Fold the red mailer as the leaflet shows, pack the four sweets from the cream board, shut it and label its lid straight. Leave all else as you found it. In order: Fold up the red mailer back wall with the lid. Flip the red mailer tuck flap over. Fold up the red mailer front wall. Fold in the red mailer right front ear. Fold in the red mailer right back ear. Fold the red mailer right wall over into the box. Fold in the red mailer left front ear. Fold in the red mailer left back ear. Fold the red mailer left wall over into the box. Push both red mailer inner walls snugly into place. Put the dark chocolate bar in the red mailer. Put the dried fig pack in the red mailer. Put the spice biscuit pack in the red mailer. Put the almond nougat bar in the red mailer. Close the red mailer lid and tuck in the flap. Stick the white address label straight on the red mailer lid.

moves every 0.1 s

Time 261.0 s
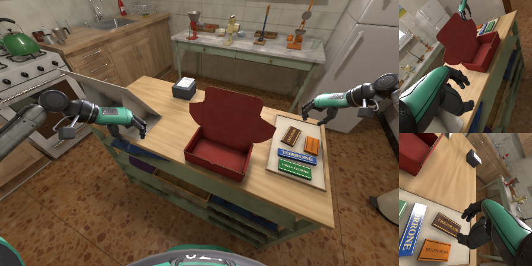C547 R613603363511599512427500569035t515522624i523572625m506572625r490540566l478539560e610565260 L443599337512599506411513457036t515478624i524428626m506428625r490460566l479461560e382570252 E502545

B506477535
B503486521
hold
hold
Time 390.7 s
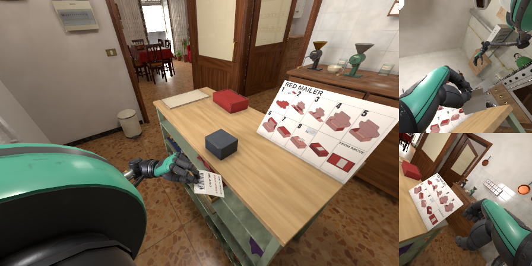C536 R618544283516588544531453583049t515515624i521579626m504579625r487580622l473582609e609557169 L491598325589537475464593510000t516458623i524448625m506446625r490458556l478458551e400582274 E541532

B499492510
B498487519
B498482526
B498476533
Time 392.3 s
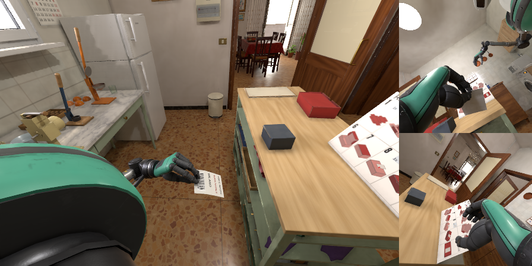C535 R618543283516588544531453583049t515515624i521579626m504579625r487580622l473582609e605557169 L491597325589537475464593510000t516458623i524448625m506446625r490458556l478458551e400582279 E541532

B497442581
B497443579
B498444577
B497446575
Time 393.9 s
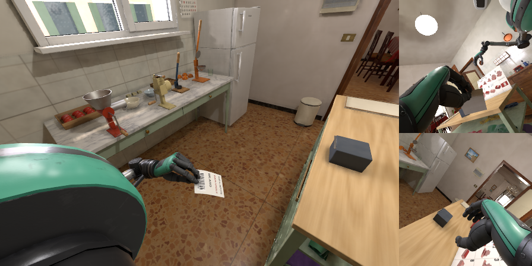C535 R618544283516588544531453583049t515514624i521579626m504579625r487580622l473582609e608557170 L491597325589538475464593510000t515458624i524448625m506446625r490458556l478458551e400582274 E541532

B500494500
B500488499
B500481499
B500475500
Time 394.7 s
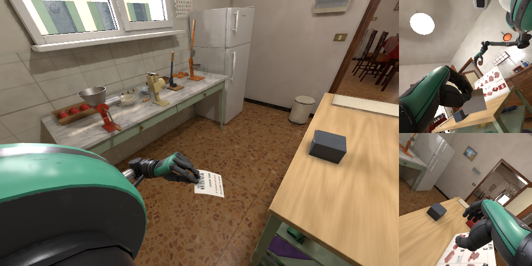C536 R618544283516588544531453583049t515515624i521579626m504579625r487580622l473582609e609557169 L491598325589537475464593510000t515458624i524448625m506446625r490458556l478458551e401582273 E541532

B500451500
B500447500
B500444500
B500442500
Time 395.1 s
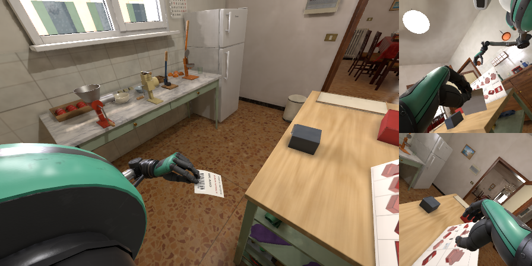C536 R618544283516588544531453583049t515515624i521579626m504579625r487580622l473582609e606557171 L491598325589537475464593510000t515458624i524448625m506446625r490458556l478458551e398582276 E541532

B500440499
B500438499
B500437500
B500437500
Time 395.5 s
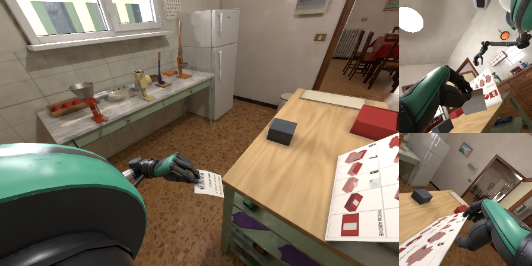C536 R618544283516588544531453583049t515514624i521579626m504579625r487580622l473582609e609557169 L491598325589537475464593510000t515458624i524448625m506446625r490458556l478458551e400582274 E541532

B500437500
B500438500
B500440500
B500442500
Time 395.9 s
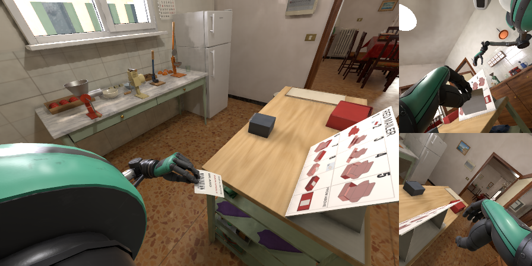C535 R618544283516588544531453583049t515514624i521579626m504579625r487580622l473582609e608557170 L491598325589538475464593510000t515458624i524448625m506446625r490458556l478458551e400582274 E541532

B500444500
B500447500
B500451500
B500455500
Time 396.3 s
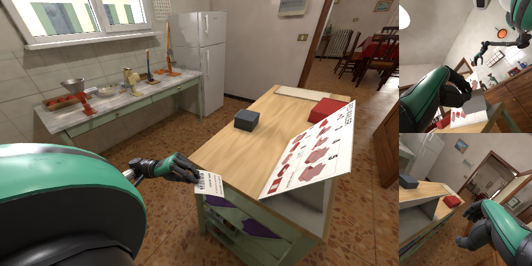C535 R618544283516588544531453583049t515514624i521579626m504579625r487580622l473582609e606557171 L491597325589538475464593510000t515458624i524448625m506446625r490458556l478458551e398582276 E541532

B500459500
B500464500
B500470500
B500475500
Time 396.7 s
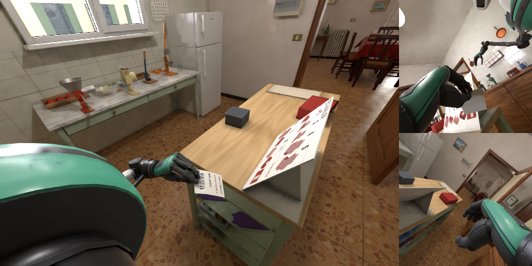C535 R618544283516588544531453583049t515514624i521579626m504579625r487580622l473582609e607557171 L491597325589538475464593510000t515458624i524448625m506446625r490458556l478458551e399582275 E541532

B500480500
B500486500
B500493500
B500497501
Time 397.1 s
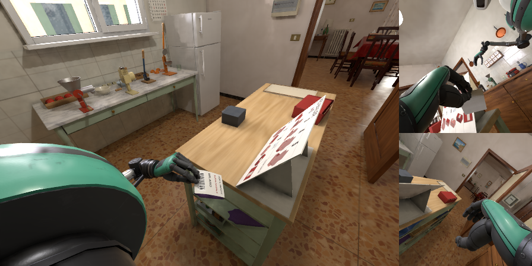C535 R618544283516588544531453583049t515514624i521579626m504579625r487580622l473582609e608557170 L491597325589538475464593510000t515458624i524448625m506446625r490458556l478458551e400582274 E541532

B500496504
B500492510
B500487517
B500482524
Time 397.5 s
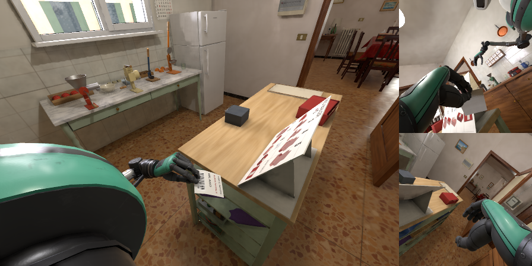C536 R618544283516588544531453583049t515514624i521579626m504579625r487580622l473582609e608557169 L491598325589537475464593510000t515458624i524448625m506446625r490458556l478458551e400582275 E541532

B501477529
B501472535
B501468541
B501464546
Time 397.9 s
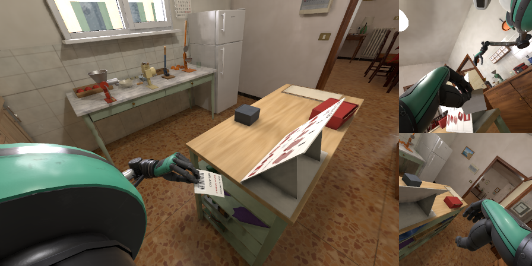C536 R618544283516588544531453583049t515514624i521579626m504579625r487580622l473582609e607557169 L491598325589537475464593510000t515458624i524448625m506446625r490458556l478458551e400582276 E541532

B502460551
B503456556
B503453560
B503450564
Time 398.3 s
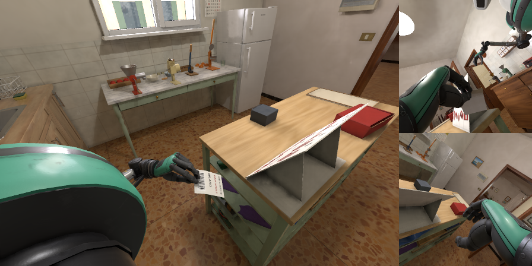C536 R618544283516588544531453583049t515514624i521579626m504579625r487580622l473582609e606557169 L491598325589537475464593510000t515458624i524448625m506446625r490458556l478458551e400582278 E541532

B503447568
B503444572
B504442574
B505440576
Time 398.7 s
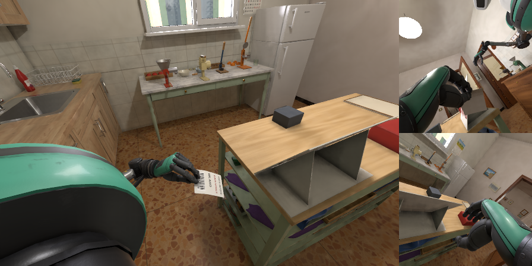C535 R618543283516588544531453583049t515514624i521579626m504579625r487580622l473582609e605557169 L491597325589537475464593510000t515458624i524448625m506446625r490458556l478458551e400582279 E541532

B505439578
B504438580
B504437581
B505436582
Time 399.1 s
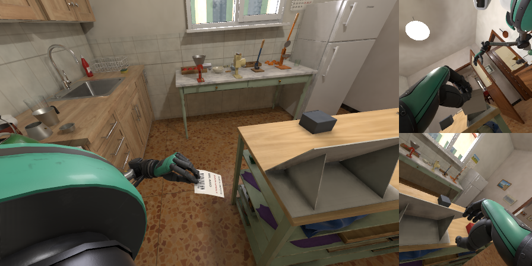C535 R618544283516588544531453583049t515514624i521579626m504579625r487580622l473582609e605557169 L491598325589537475464593510000t515458624i524448625m506446625r490458556l478458551e400582279 E541532

B505437581
B505437581
B504438580
B504439578
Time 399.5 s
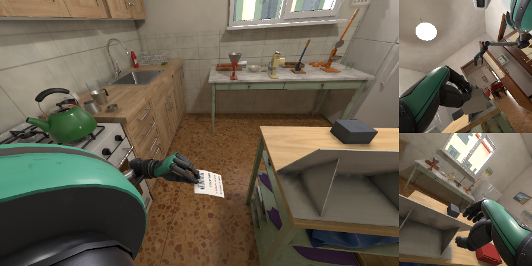C535 R618544283516588544531453583049t515515624i521579626m504579625r487580622l473582609e605557169 L491598325589538475464593510000t515458624i524448625m506446625r490458556l478458551e399582279 E541532

B504440576
B504442574
B504444571
B504447568
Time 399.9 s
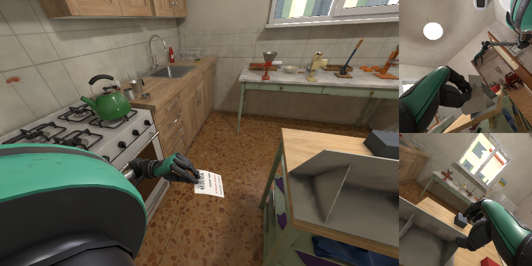C535 R618544283516588544531453583049t515515624i521579626m504579625r487580622l473582609e605557169 L491597325589537475464593510000t515458624i524448625m506446625r490458556l478458551e399582278 E541532

B503450565
B502453560
B502456555
B502460551
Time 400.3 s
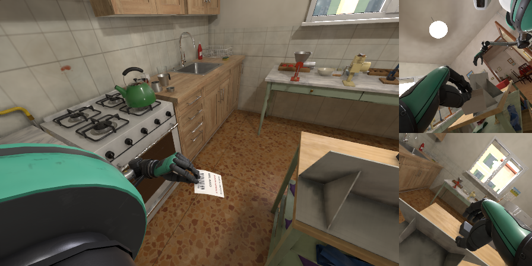C535 R618544283516588544531453583049t515515624i521579626m504579625r487580622l473582609e606557169 L491597325589537475464593510000t515458624i524448625m506446625r490458556l478458551e400582277 E541532

B502464546
B501468541
B501473535
B500478529
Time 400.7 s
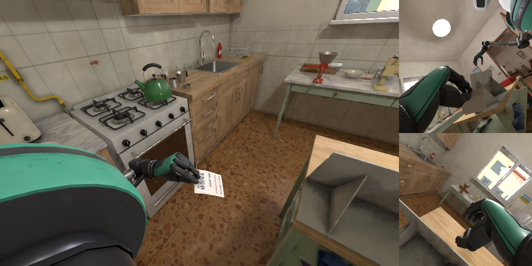C535 R618544283516588544531453583049t515514624i521579626m504579625r487580622l473582609e607557169 L491597325589538475464593510000t515458624i524448625m506446625r490458556l478458551e400582276 E541532

B500482523
B500486517
B501491511
hold
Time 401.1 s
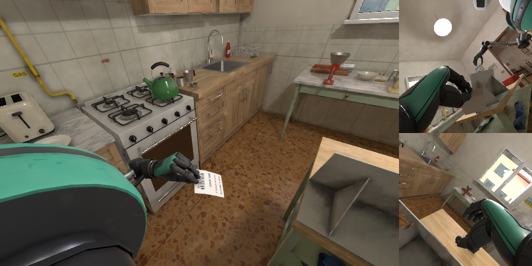C535 R618544283516588544531453583049t515515624i521579626m504579625r487580622l473582609e608557170 L491597325589538475464593510000t515458624i524448625m506446625r490458556l478458551e400582274 E541532

B500498501
B500495500
B500491499
B500487499
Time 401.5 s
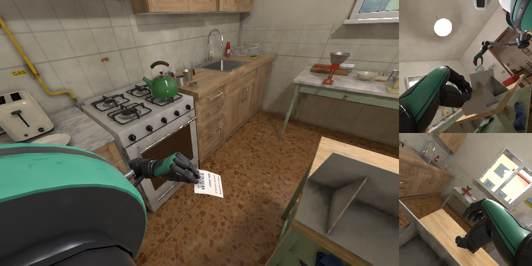C536 R618543283516588544531453583049t515514624i521579626m504579625r487580622l473582609e609557170 L491598325589537475464593510000t515458624i524448625m506446625r490458556l478458551e400582274 E541532

B501482499
B501478498
B501475498
B501472498
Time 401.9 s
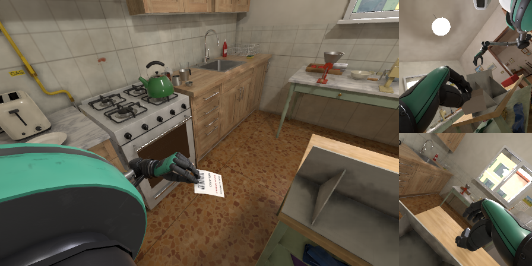C536 R618544283516588544531453583049t515515624i521579626m504579625r487580622l473582609e608557170 L491598325589537475464593510000t515458624i524448625m506446625r490458556l478458551e399582274 E541532

B501468498
B501464498
B502460497
B502457497
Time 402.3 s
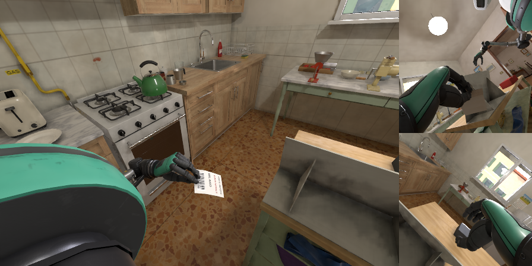C536 R618544283516588544531453583049t515514624i521579626m504579625r487580622l473582609e607557171 L491598325589537475464593510000t515458624i524448625m506446625r490458556l478458551e399582275 E541532

B502454497
B502451497
B502448497
B502445496
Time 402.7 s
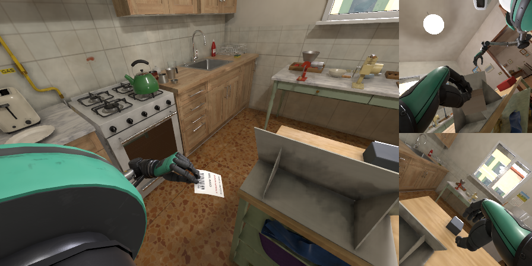C536 R618544283516588544531453583049t515515624i521579626m504579625r487580622l473582609e607557171 L491598325589537475464593510000t515458624i524448625m506446625r490458556l478458551e398582275 E541532

B502443496
B502441496
B502440496
B503438496
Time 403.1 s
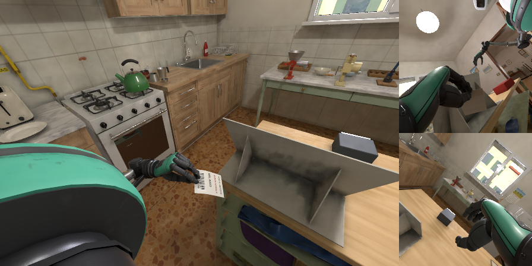C536 R618544283516588544531453583049t515514624i521579626m504579625r487580622l473582609e606557172 L491598325589537475464593510000t515458624i524448625m506446625r490458556l478458551e398582276 E541532

B503436496
B503435496
B502435496
B502434496
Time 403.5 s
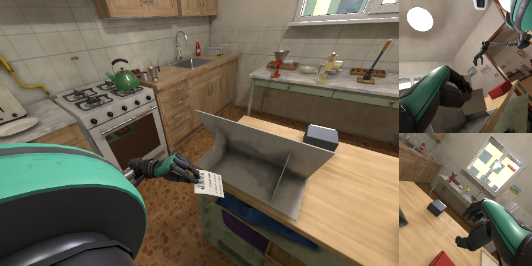C536 R618544283516588544531453583049t515514624i521579626m504579625r487580622l473582609e608557169 L491598325589538475464593510000t515458624i524448625m506446625r490458556l478458551e400582274 E541532

B502433495
B503433495
B503433496
B503433496
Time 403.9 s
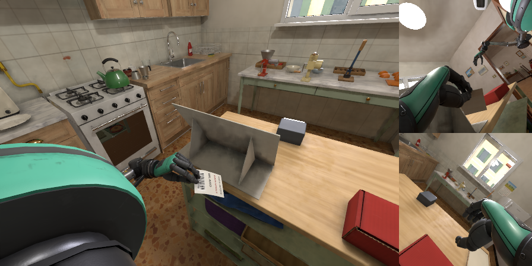C536 R618544283516588544531453583049t515514624i521579626m504579625r487580622l473582609e606557172 L491598325589537475464593510000t515458624i524448625m506446625r490458556l478458551e397582276 E541532

B502434496
B502435496
B502436496
B503437495
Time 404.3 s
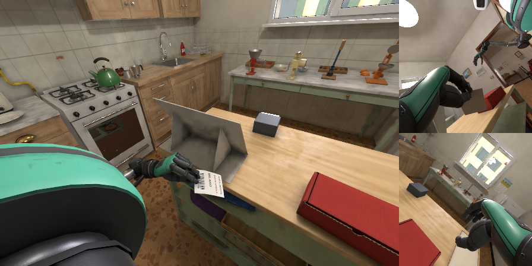C535 R618544283516588544531453583049t515515624i521579626m504579625r487580622l473582609e606557172 L491598325589537475464593510000t515458624i524448625m506446625r490458556l478458551e398582276 E541532

B503439496
B502441496
B502443496
B502445496
